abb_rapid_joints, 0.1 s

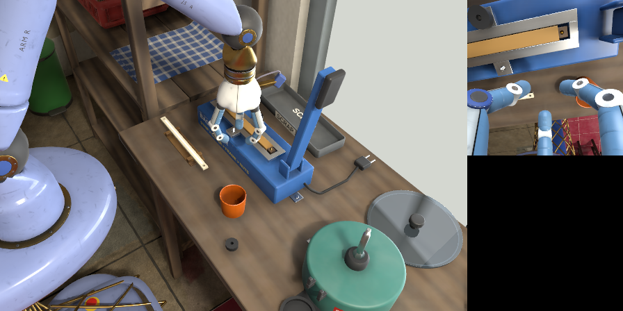R joints -6 26 -18 106 10 50 114, 497 -66 931, -1 0 -100, -65 -76 1, 42, tips 0 -29 147, 25 14 147, -25 14 147. Torso joints 519. Base. Camera 112 -604 1562, 39 56 -73, 82 -57 0
MoveAbsJ [-5.6,26.5,-17.9,105.6,10.4,50.3,113.5], vmax, fine, tool0;
g_MoveTo 41.7;
Set_thumb [0.0,-28.7,146.6];
Set_index [25.1,14.0,146.6];
Set_middle [-25.4,14.3,146.7];
Set_torso [519.4];
Set_base [0.0,0.0,0.0];

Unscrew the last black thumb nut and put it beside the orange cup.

MoveAbsJ [-11.9,33.7,-22.6,95.0,15.7,55.1,140.4], vmax, fine, tool0;
g_MoveTo 41.8;
Set_index [25.2,14.1,146.5];
Set_middle [-25.7,14.0,146.7];
Set_base [0.1,0.0,0.0];
